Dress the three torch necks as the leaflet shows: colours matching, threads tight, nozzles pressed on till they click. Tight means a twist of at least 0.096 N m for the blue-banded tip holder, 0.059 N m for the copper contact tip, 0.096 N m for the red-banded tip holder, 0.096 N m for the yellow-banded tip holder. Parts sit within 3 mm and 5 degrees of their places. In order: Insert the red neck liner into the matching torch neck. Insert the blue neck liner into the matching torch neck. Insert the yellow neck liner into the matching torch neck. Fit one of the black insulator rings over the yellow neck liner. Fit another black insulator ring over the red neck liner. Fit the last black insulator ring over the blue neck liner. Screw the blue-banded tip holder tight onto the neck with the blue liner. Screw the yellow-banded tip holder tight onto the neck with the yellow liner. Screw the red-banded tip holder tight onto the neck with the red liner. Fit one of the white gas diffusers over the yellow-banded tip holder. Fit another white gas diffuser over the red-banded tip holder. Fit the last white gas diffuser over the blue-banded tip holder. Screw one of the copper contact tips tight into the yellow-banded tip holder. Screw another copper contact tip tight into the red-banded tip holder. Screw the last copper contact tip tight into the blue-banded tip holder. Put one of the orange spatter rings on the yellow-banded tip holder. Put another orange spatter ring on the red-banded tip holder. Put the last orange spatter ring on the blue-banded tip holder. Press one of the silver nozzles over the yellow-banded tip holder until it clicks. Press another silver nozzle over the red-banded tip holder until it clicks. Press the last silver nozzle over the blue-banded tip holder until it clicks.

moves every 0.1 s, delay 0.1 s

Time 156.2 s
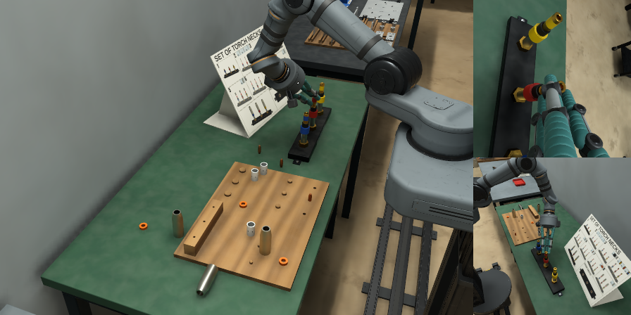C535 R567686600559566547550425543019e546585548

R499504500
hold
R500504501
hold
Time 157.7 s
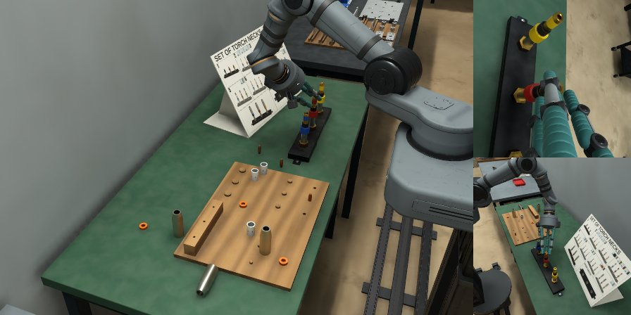C535 R567686600559566547550425543029e547585548

R502500501491500511500
R504500501489500514500
R503500501488500515500
R502500501487500516500
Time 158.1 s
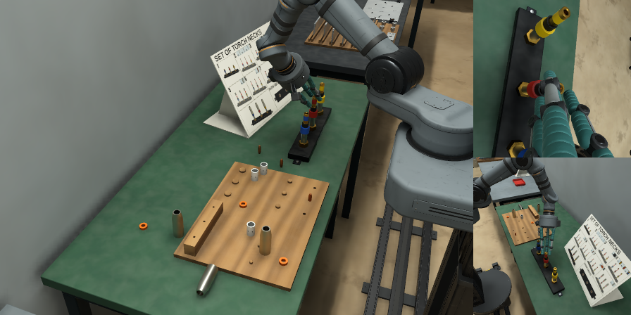C535 R568686601547580537561440552029e558576551

R502500502487500516500
R503500502487500515500
R503500502487500515500
R502500502487500516500
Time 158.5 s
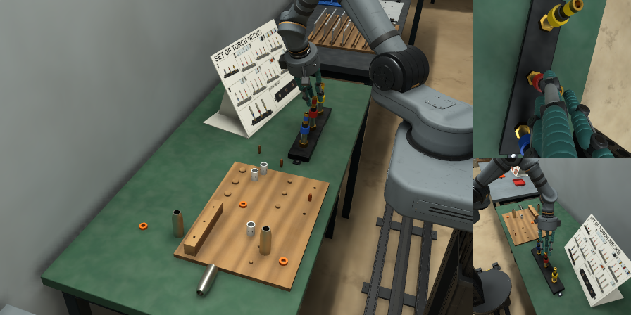C535 R568686601527594520572466561029e572571556

R502500502487501516500
R503501502488500515500
R502502502490500513500
R500501501494500509500
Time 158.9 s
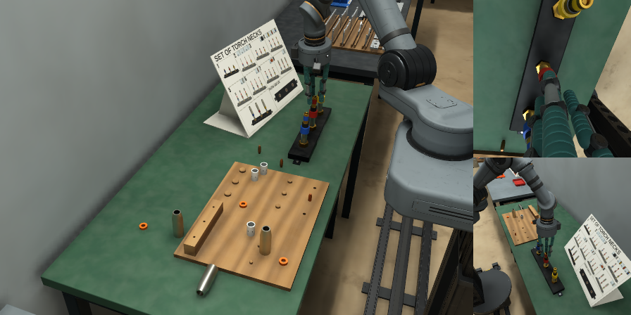C535 R569686602506600503577494564029e585571562

hold
hold
hold
R501501500500500500493
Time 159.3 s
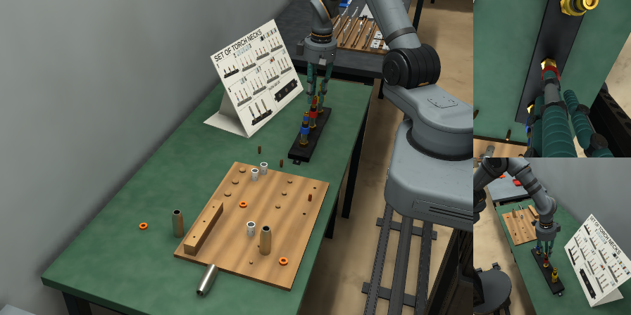C535 R569686602500600499577500564029e587571563

R501502500499500500471
R500502500
hold
hold
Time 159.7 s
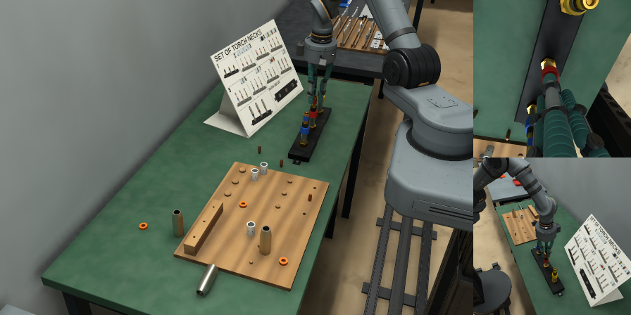C535 R569687602500600499577501564016e587572564

hold
hold
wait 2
R500501500
R500501500500504500500
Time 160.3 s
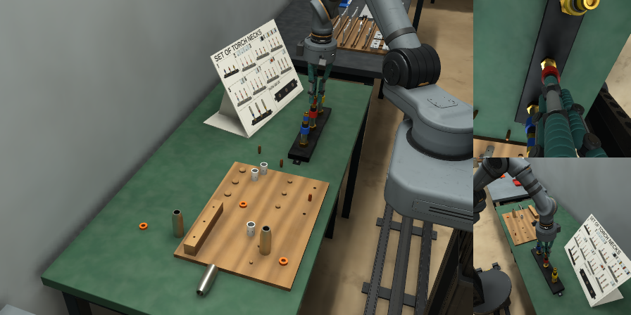C535 R569687602500600499577501564015e587572564

R500501500500523500500
R500501500500544500500
R500501500500554500500
R500501500500555500500
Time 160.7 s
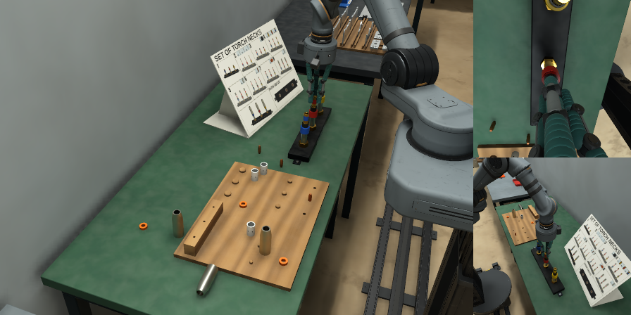C535 R569687602500600499597500524015e585572563

R500501500500555500500
R500501500500555500500
R500501500500555500500
R500501500500555500500
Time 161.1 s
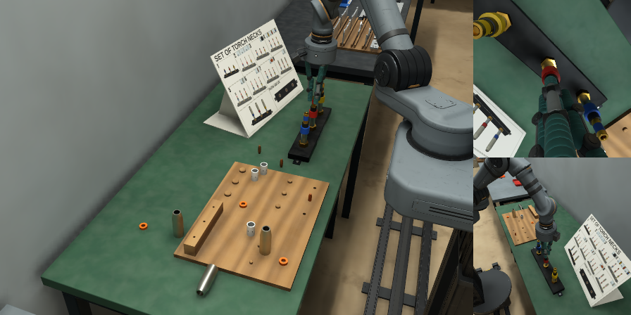C535 R569687602499600499582500443015e584572562

R500501500500555500500
R500501500500555500500
R501501500500555500500
R501501500500555500500
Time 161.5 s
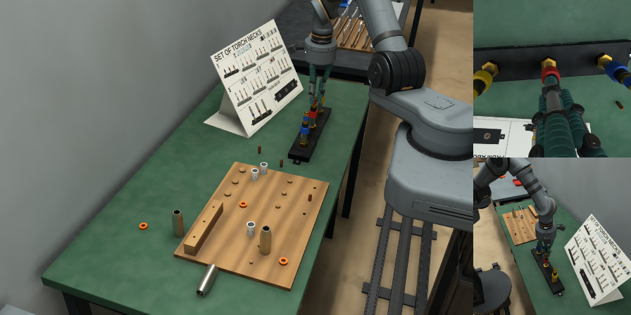C535 R569687602499600500512500401015e582573561

R501501500500555500500
R501501500500555500500
R501501500500555500500e499502500
R501501500500551500510
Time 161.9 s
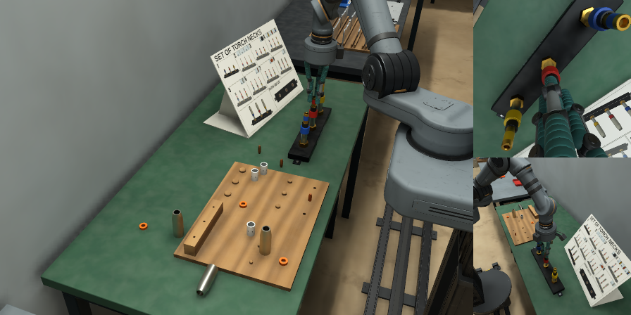C535 R569687602500600500434500425015e581573560

R501501500500532500507
R501501500500511500500
hold
R500500501500496500500
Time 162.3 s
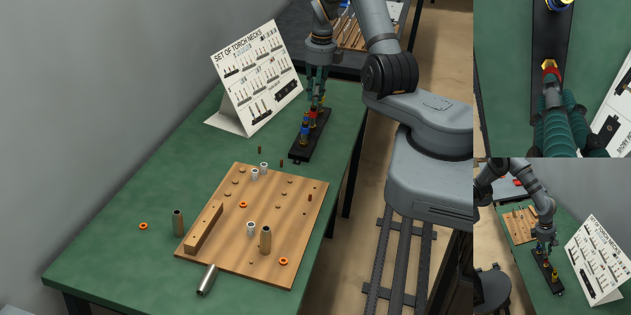C535 R569687602500600500410500456022e580574559

R500500500500476500500
R499500500500454500500
R499500500500444500500
R500500500500442500500
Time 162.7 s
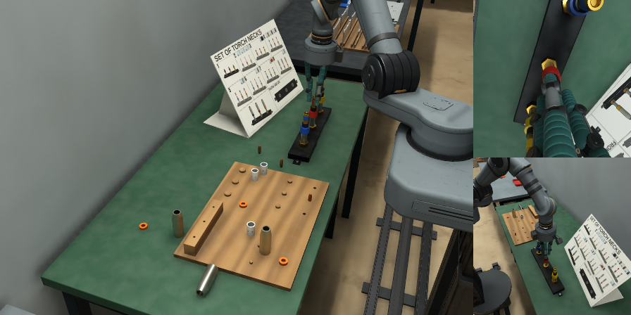C535 R569687602500600500440500420022e581573560

R500500500500442500500
R500500500500442500500
R500500500500442500500
R500500500500442500500
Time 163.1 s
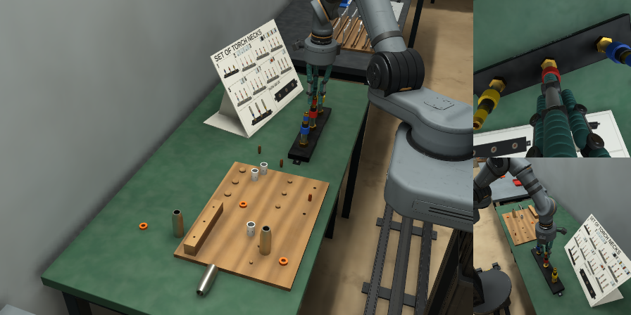C535 R569687602500600500524500403022e583572562

R500500500499443500500
R500500500499443500500
R500500500500443500500
R500500500500443500500
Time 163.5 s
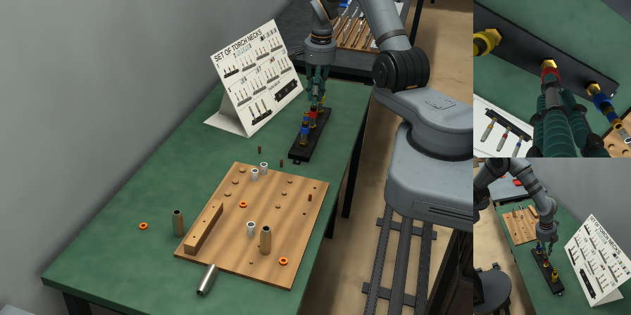C535 R569687602500600499590499457022e584572563

R500500500500442500500
R500500500500442500500
R500500500499443500500
R500500500499443500500
